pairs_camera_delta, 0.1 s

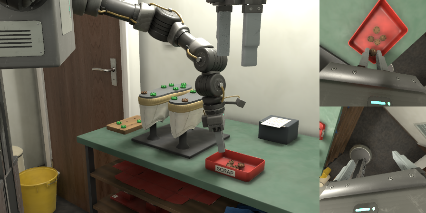R 119 -85 558, 2 96 26, 13 26 -96, 110. L 201 132 1151, 21 95 22, -21 26 -94, 21. Camera 508, -2 -96 -26

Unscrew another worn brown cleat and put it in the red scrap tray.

R: position x=+0 y=+0 z=+0 | L: position x=+0 y=+8 z=+2 grip=-21
